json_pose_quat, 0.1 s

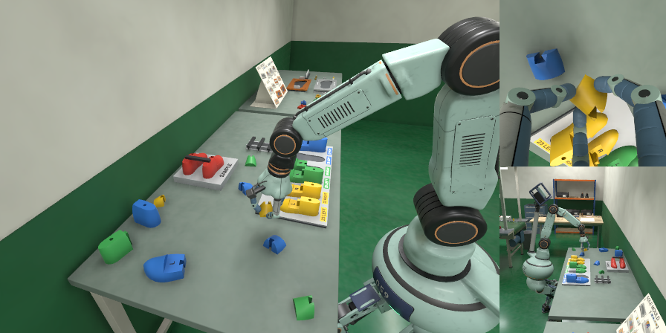R 343 -224 92, 12 -13 -98, -11 -99 12, 31, tips 0 -18 143, 25 9 146, -25 10 146. Base. Camera 560 293 598, -25 -81 -54, -95 31 -1
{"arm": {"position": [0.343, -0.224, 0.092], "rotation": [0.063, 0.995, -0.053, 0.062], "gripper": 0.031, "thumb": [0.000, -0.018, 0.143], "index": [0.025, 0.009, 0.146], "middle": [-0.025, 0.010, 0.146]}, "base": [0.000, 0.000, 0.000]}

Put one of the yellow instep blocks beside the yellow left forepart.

{"arm": {"position": [0.320, -0.237, 0.096], "rotation": [0.047, 0.963, -0.257, 0.072], "gripper": 0.017, "thumb": [0.000, -0.016, 0.142], "index": [0.009, 0.006, 0.140], "middle": [-0.010, 0.007, 0.140]}}
